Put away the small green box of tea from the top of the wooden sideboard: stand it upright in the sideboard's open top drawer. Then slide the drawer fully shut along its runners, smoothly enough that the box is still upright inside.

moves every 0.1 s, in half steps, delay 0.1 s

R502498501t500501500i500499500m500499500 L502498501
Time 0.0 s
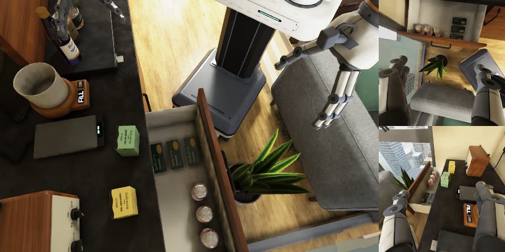C567 R443598361537538415409497460126t500425646i512574647m488574647e444575424 L558584308475595482469510595126t500575645i512426647m488426647e579537340

R503500495502502501500t500503501i500498501m500498501
R507502488506504501500t500510503i500492502m500492502
R513504475512508503500t500504500i500496500m500496500
R521506461517510503500t500503499i500496499m500496499
R526510448523514504500t500507498i500492498m500492498
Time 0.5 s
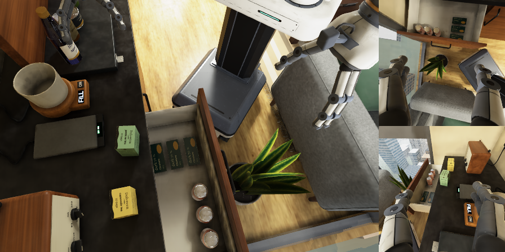C567 R445599356533544416407499463119t500432647i512568648m488568648e446574422 L558584308475595482469510595126t500575645i512426647m488426647e579537340

R531514437526518506500t500505501i500496501m500496501
R533516429529520506500t500500499i500499499m500499499
R532518426531520507500t500505499i500495499m500495499
R534522423531520507500t500508499i500490499m500490499
R536526419529520506500t500510500i500489500m500489500
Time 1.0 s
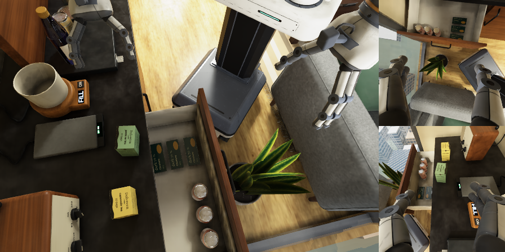C567 R453605338517566427402502479106t500438646i512560647m488560647e459568403 L558584308475595482469510595126t500575645i512426647m488426647e579537340

R536532416527518505500t500508500i500490500m500490500
R534538415525516505500t500506500i500495500m500495500
R527542423520512505500t500505500i500495500m500495500
R521544438514508504500t500499500
R512540456506506501500t500506500i500490500m500490500
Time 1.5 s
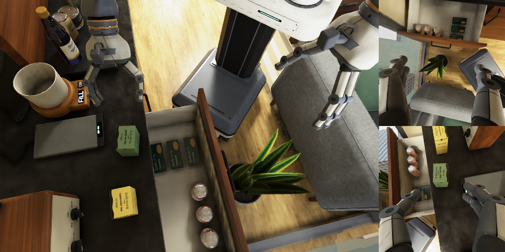C567 R461616316504582443400501493084t500449646i512549647m488549647e470567376 L558584308475595482469510595126t500575645i512426647m488426647e579537340

R505530473502502501500t500501500i500499500m500499500
R501516487t500503500i500498500m500498500
Rt500501500i500503500m500503500
R501500503
R501498503
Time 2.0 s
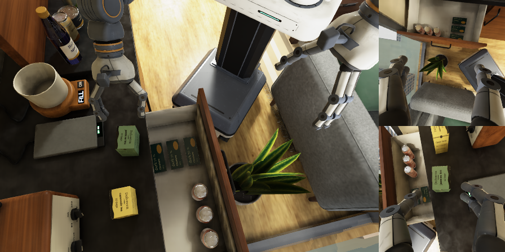C567 R462622311503583444400500495078t500451646i512545647m488545647e472572367 L558584308475595482469510595126t500575645i512426647m488426647e579537340

hold
hold
R501496503
R501494503
R501494503
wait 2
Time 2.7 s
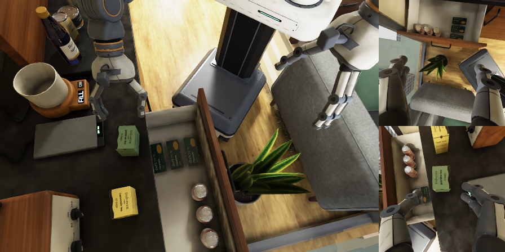C567 R462622311503583444400500495078t500452646i512546647m488546647e472572368 L558584308475595482469510595126t500575645i512426647m488426647e579537340

R501506494
R502518485500502500500
R504536474t500504500i500497500m500497500
R503546467
R503550467t500503500i500498500m500498500
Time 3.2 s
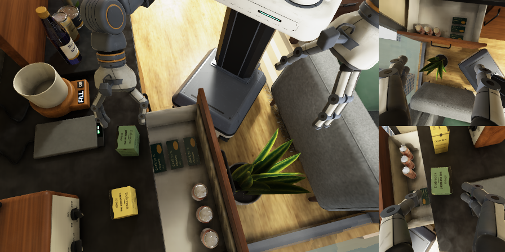C567 R463628307503583444400500495075t500453646i512545647m488545647e472576365 L558584308475595482469510595126t500575645i512426647m488426647e579537340

R502544469t500506500i500495500m500495500
R503534476t500500499i500499500m500499500
R502524485t500504500i500496500m500496500
R500510493t500499500i500499500m500499500
Ri500499500m500499500
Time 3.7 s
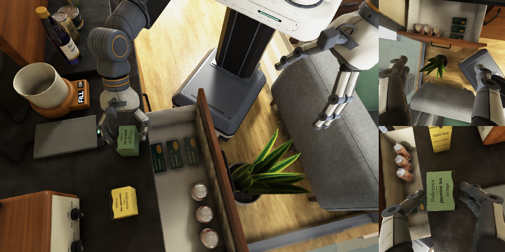C567 R463638300503583444400500496067t500458645i512542647m488542647e472585357 L558584308475595482469510595126t500575645i512426647m488426647e579537340

Ri500501500m500501500
Rt500509500i500492500m500492500
R502498501t500512500i500488500m500488500
Rt500512500i500488500m500488500
Rt500502500i500498500m500498500
Rt500505498i500496499m500496499
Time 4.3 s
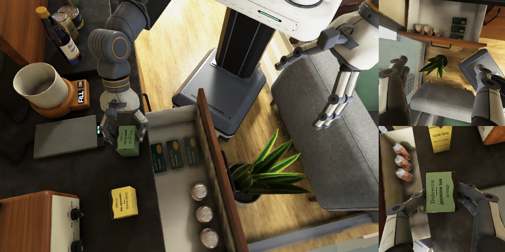C567 R463638300502583444400500496049t500467646i512532647m488532647e472585357 L558584308475595482469510595126t500575645i512426647m488426647e579537340

Rt500510498i500494499m500494499
Rt500511497i500492498m500492498
Rt500511498i500491499m500491499
Ri500490498m500490498
hold
hold
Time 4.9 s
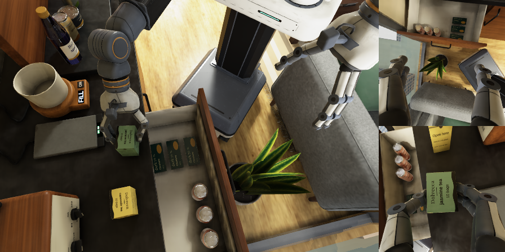C567 R463638300503583444400500496045t500469645i512531646m488531646e472585357 L558584308475595482469510595126t500575645i512426647m488426647e579537340

R501482503
R503468502
R519456500
R539454497500498500500
R565468497500496500500
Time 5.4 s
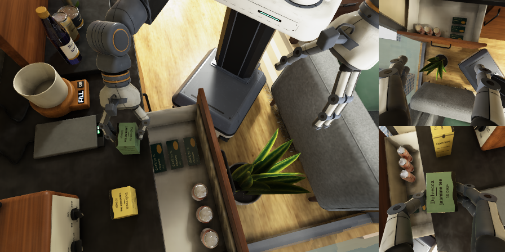C567 R466632299503583444400500495045t500469645i512530646m488530646e474581357 L558584308475595482469510595126t500575645i512426647m488426647e579537340

R585488494500494500500
R597512493500494500500
R595532493500494500500
R579548496500494500500
R560552496498496499500
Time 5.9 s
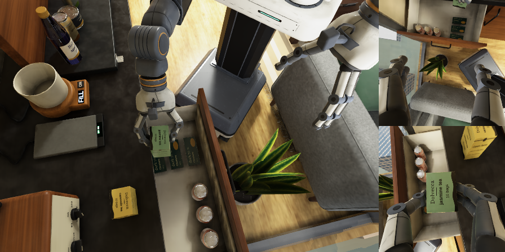C567 R489634297505583445400500490045t500469645i512530646m488530646e491581356 L558584308475595482469510595126t500575645i512426647m488426647e579537340

R540542498
R525528501500498500500
R511512502
hold
R499498502
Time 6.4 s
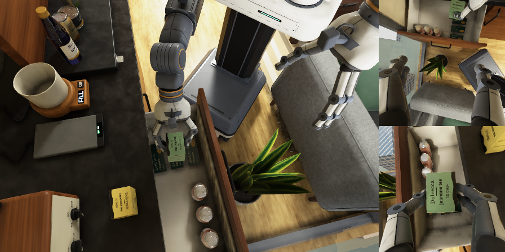C567 R497643297506583445401500489045t500469645i512530646m488530646e499589355 L558584308475595482469510595126t500575645i512426647m488426647e579537340

hold
R502500501
R504508500
R508522498
R513540494500498500500
R517556491
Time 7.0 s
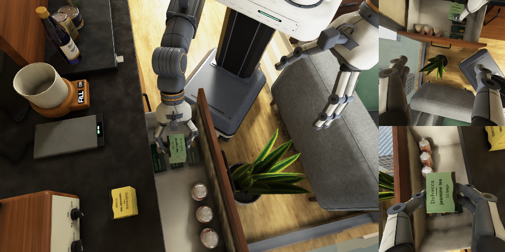C567 R498647296506583445401500488045t500469645i512530646m488530646e499592355 L558584308475595482469510595126t500575645i512426647m488426647e579537340

R519574488500496500500
R518586481
R513590475498498499500
R505588468498498499500
R491582460500496500500
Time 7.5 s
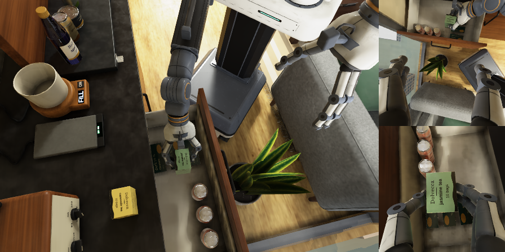C567 R502669291508583445401500486045t500469645i512530646m488530646e501609350 L558584308475595482469510595126t500575645i512426647m488426647e579537340

R481576454
R478568459
R481562470
R488548481
R493536491
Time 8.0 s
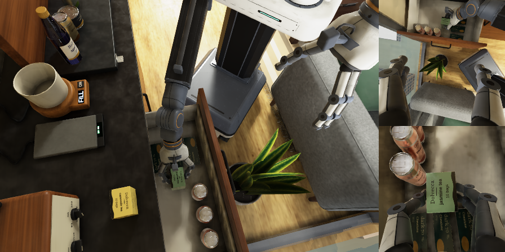C567 R498689280509583445401500484045t500469645i512530646m488530646e497627338 L558584308475595482469510595126t500575645i512426647m488426647e579537340

R497526498
R499520502
hold
R502502501
R502502501500498500500
hold
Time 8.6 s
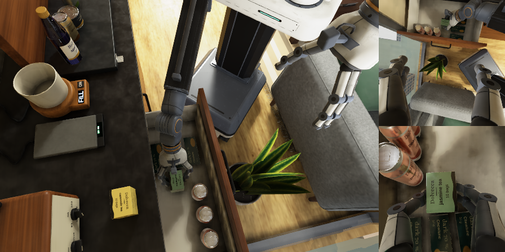C567 R497695279509583445401500484045t500469645i512530646m488530646e496634336 L558584308475595482469510595126t500575645i512426647m488426647e579537340

hold
R502500501t500508498i500494499m500494499
R502498501t500503500i500498500m500498500 L499500502
Rt500499500i500501500m500501500 L497508498499500502500
R502496501t500498500i500502500m500502500 L492522493500500504500
R502494501t500497500i500503500m500503500 L488542488499502509500
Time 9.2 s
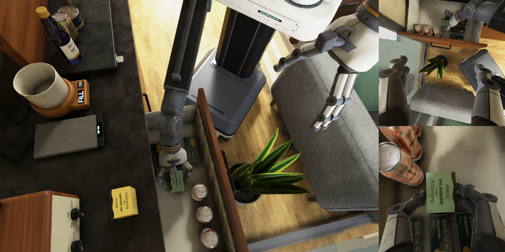C567 R497694279509583445401500484048t500467645i512532646m488532646e496634336 L558586307474595481469510595126t500575645i512426647m488426647e579538340

Rt500496500i500504500m500504500 L484560484497502512500
R500492500t500489500i500511500m500511500 L479574481496502514500
R499490502 L476586481498502515500
R498484508 L475592483497502517500
R499472513 L476594486496502519500
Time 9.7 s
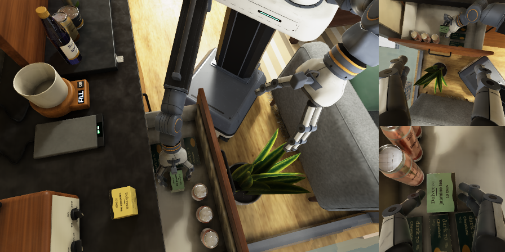C567 R497693279509583445401500484068t500457646i512542646m488542646e496633336 L552606302463591481470507595126t500575645i512426647m488426647e580554337

R507452516502500501500 L477596491496502519500
R517434515506500501500 L479596497498502520500
R535420507511500502500 L480596502499502518500
R547414500512500503500t500497500i500503500m500503500 L482596508497502517500
R548408494512500503500 L483596513497502517500
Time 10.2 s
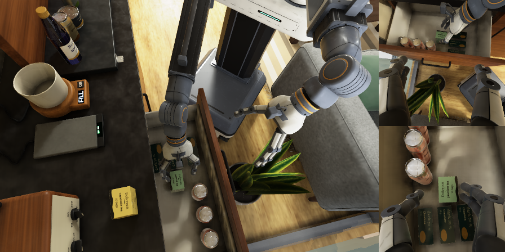C567 R504675282508586450401500483072t500455645i512544646m488544646e502615337 L545635300446582481471504596126t500575645i512426647m488426647e583583337

R538404490511500502500t500496500i500504500m500504500 L484596519497502517500
R529400487509500501500t500496500i500504500m500504500 L485596526497502517500
R518398485509500501500i500504500m500504500 L487594534497502517500
R511396486507500500500t500494500i500506500m500506500 L488590540497502517500
R505398487506500501500t500497500i500503500m500503500 L490586545498502515500
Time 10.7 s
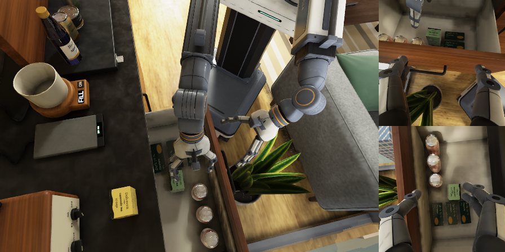C567 R510652279507590457401500484082t500450645i512549646m488549646e508596331 L541658306434572480473502596126t500575645i512426647m488426647e585604341

R502408489504500500500t500494500i500506500m500506500 L494576545499502513500
R500422488504500500500t500498500i500502500m500502500 L496562542498502511500
R498442492t500495500i500505500m500505500 L498544531499500506500
R500460496 L497528521500500504500
R500478500 L498512511
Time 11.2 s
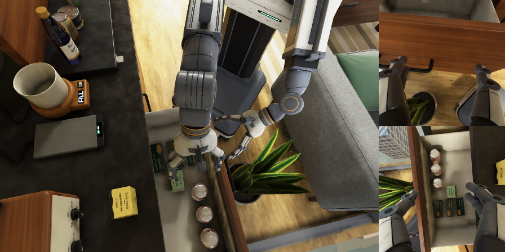C567 R511632276506592461401500484094t500444646i512555647m488555647e509576326 L539676316427565479473500596126t500575645i512426647m488426647e587622349

R500492500500500500500 L500502504
R499498502
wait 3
L501496503
hold
L499496502
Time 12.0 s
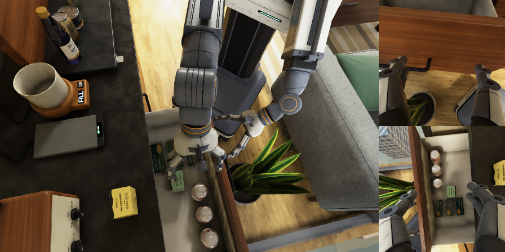C567 R511630276506592461401500484098t500442646i512557647m488557647e509574325 L539677317426564480474500596126t500575645i512426647m488426647e587624350

hold
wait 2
L491496499
L479496497
L468498495
L460498493
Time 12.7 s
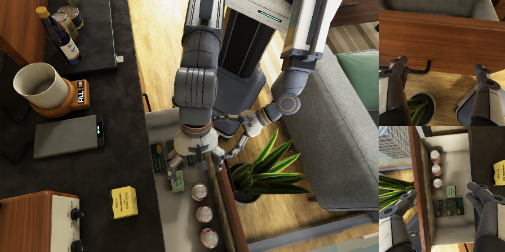C567 R511630276506592461401500484098t500442646i512557647m488557647e509574325 L536676316426564480474500596126t500575645i512426647m488426647e585624350

L444498488
L427496487
L414496484
L412496483
L412496483
